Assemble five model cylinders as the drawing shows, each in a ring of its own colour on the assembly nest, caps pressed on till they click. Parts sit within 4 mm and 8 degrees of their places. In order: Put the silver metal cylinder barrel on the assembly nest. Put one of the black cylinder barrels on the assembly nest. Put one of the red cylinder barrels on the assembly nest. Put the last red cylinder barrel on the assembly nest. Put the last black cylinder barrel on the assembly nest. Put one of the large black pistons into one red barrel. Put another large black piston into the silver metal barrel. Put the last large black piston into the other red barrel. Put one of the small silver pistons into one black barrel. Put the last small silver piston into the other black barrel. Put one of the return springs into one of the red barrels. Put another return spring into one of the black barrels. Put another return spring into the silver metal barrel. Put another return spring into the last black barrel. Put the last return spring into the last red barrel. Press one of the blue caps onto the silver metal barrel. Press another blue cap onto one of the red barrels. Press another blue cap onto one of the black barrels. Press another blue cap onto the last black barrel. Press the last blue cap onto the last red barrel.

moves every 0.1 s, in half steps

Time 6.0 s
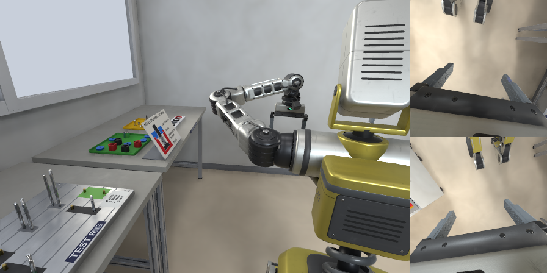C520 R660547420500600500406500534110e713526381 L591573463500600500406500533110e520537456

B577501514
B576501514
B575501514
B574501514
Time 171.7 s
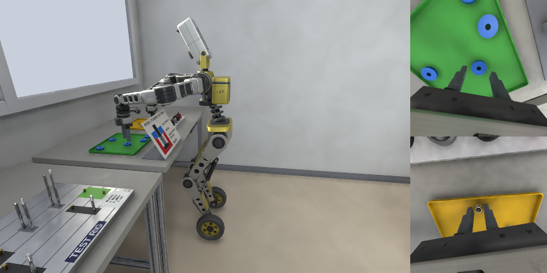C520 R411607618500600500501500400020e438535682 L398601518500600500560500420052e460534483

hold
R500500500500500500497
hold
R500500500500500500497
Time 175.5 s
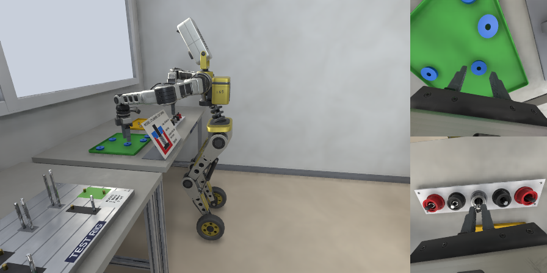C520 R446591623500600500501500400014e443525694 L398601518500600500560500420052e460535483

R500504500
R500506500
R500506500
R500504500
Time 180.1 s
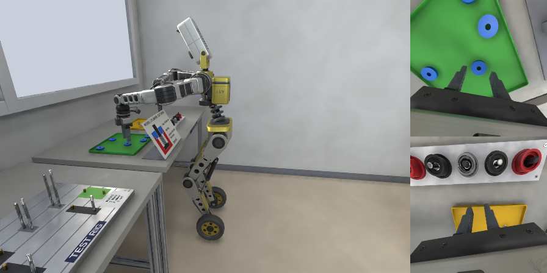C520 R421592620501600500505500400026e440527689 L398601518500600500560500420052e460534483

R411502491499494503500
R411500491500494500500
R412500492500494500500
R416502492
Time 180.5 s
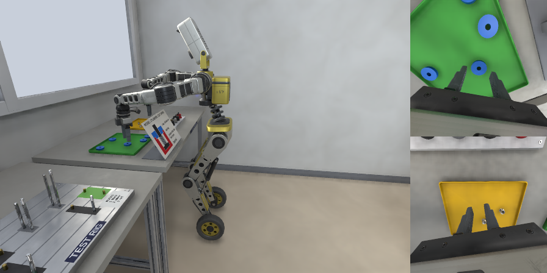C520 R402592618501600500509500400026e437528680 L398601518500600500560500420052e460534483

R424504492499496503500
R432508494499496503500
R442514494499496503500
R456520495
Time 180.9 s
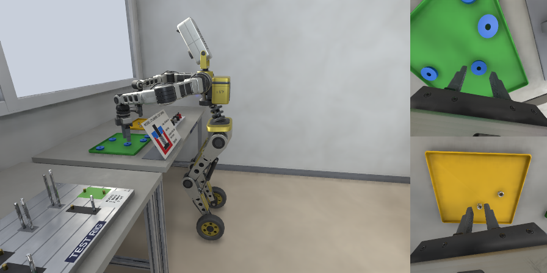C520 R387594617500600500512500401026e435531671 L398601518500600500560500420052e460534483

R469526496500498500500
R483532499
R494534502
R500528500
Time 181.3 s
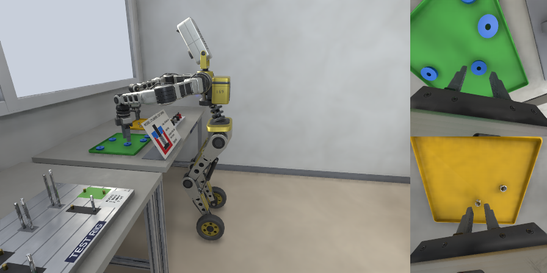C520 R383600617501600500513500401026e434535666 L398601518500600500560500420052e460534483

R500520500
hold
R500504500
R500500500
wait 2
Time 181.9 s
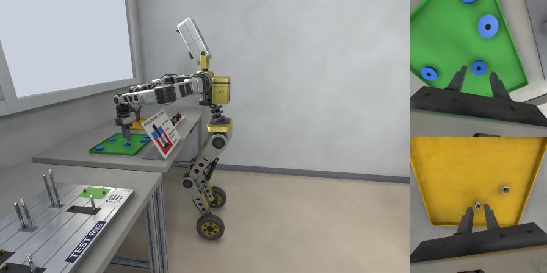C520 R383603616500600500513500401026e434536666 L398601518500600500560500420052e460534483

R501508502
R502516503
R502520503
R500516500
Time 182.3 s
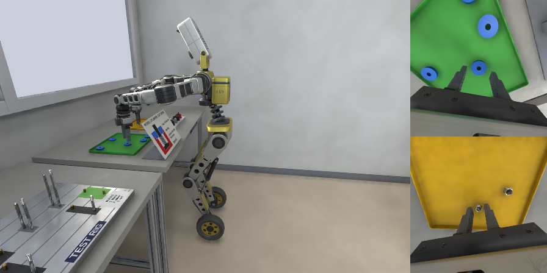C520 R383606617500600500513500401026e435538666 L398601518500600500560500420052e460534483

R500510500
hold
hold
R500500500500500500497
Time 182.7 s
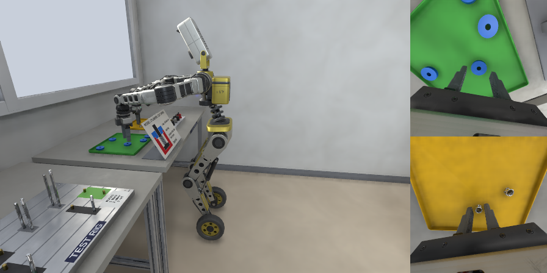C520 R383607617500600500513500401025e435538666 L398601518500600500560500420052e460534483

hold
R500500500500500500497
hold
R500500500500500500497
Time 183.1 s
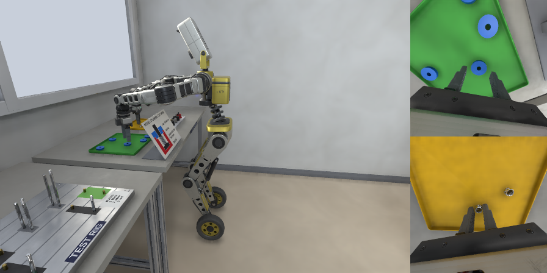C520 R383607617500600500513500401017e435539666 L398601518500600500560500420052e460534483

hold
R500500500500500500497
hold
R500500500500500500497
hold
hold
R500500500500500500497
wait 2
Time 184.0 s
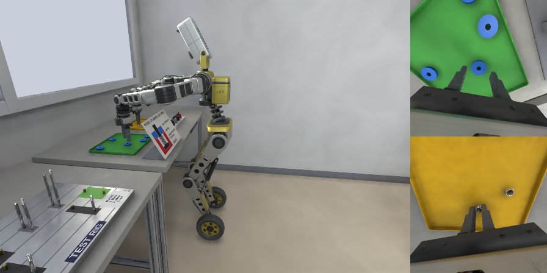C520 R383607617500600500513500401015e435539666 L398601518500600500560500420052e460534483

R500488500
R500474500
R500456500
R502446499
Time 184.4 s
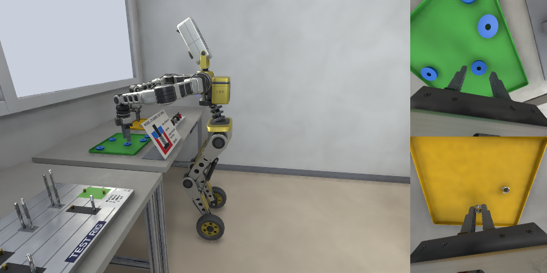C520 R383600617500600500513500401015e435536667 L398601518500600500560500420052e460534483

R510446496
R520454494
R537462495
R552470493
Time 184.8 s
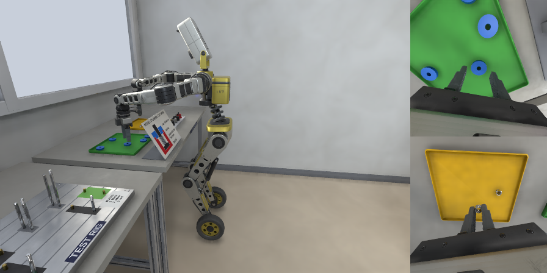C520 R389591616500600500513500401015e435530671 L398601518500600500560500420052e460534483

R571480488
R585488484500502500500e508480535
R594496483
R595498482
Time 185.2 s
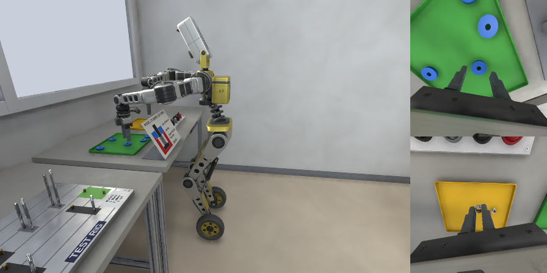C520 R408589613499600500512500401015e436526678 L398601518500600500560500420052e460534483

R594502483501502497500
R594502483
R590502485500502500500
R586500486500502500500
